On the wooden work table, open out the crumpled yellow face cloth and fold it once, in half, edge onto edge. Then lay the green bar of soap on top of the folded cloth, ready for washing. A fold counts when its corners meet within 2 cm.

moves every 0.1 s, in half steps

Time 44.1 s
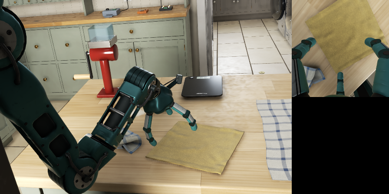C525 R508626465531593518503518402131t500427653i563536652m435537652e448610396

R582458538489506523500
R592460539487506523500
R593460541487506523500
R593460541487506523500
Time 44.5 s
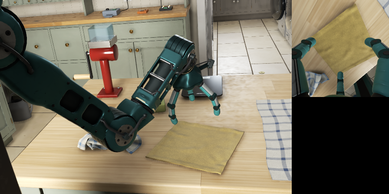C525 R528618473513599507496508400130t500427653i563536652m436537652e471596413

R588460538489504523500
R573468533492504518500
R556476525493504514500
R530488514
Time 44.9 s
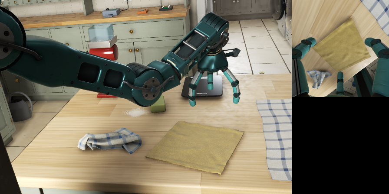C525 R542611479500600500493500400130t500427653i563536652m436537652e489573423

hold
hold
hold
R500500500500500500500
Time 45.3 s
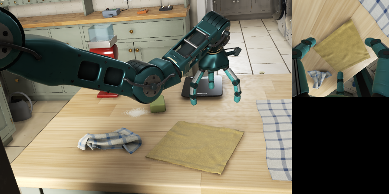C525 R542611480500600500493500400130t500427653i563536652m436537652e490572424

hold
R494504499t500505500i495497500m506497500
R482510500t500511500i490494500m510494500
R467518499500498500500t500511500i489494500m511494500
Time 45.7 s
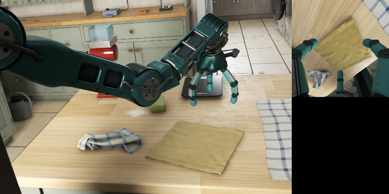C525 R540613480500600500493500400115t500434653i557533652m443533652e489574424

R457524499500496500500t500508499i490494500m511494500
R453528500500496500500t500505499i489494500m511494500
R451528500t500504500i489494500m511494500
R449528499500496500500t500506500i489494500m511494500
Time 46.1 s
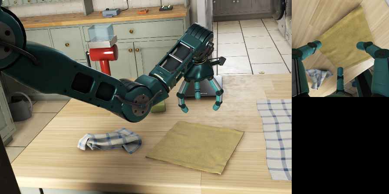C525 R529618480500600500495500400091t500441652i544526652m456526652e482582422

R451528498t500508500i490494500m511494500
R451530498500496500500t500509500i490494500m510494500
R451528500t500509500i490494500m510494500
R451528500498496502500t500512500i490494500m510494500
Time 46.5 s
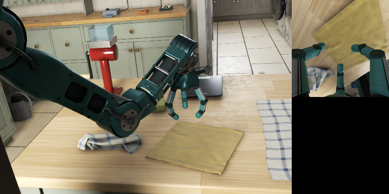C525 R518625479501600500498500400065t500452652i532519652m468519652e474590420

R449528501t500512500i490494500m510494500
R449530499500496500500t500512500i491495500m509495500
R451530498t500512500i496497500m504498500
R455528499500498500500t500512500i497498500m503498500
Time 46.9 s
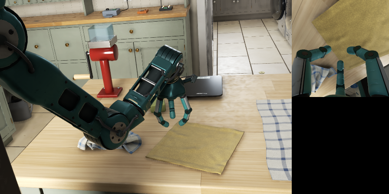C525 R507631479500600500501500400041t500468652i524514653m477514652e466596417

R463530500500498500500t500502499i495497498m505497498
R475532499500498500500t500510496i483490493m517490493
R488534501t500503500i499500500m500500501
R496534501t500509498i493496497m506496497
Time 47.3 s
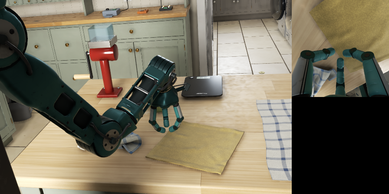C525 R503638480500600500502500400023t500476651i515509650m485509650e462600415

R498532498t500496502i508505503m492505503
R500526500t500498501m494503502
R500520500t500497502i507504503
R500514500
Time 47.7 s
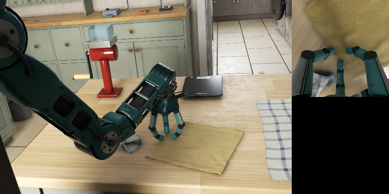C525 R503644479500600500502500400033t500474652i521512652m479512652e461601413

R500510500
R500506500
hold
hold
Rt500505500i496498500m504498500
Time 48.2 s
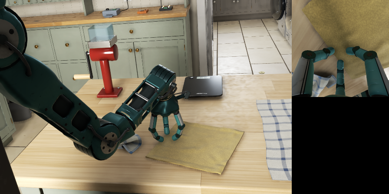C525 R503644480500600500502500400033t500474652i521512652m479512652e460601413

hold
Rt500505500
Rt500505500i496498500m504498500
Rt500505500i496498500m504498500
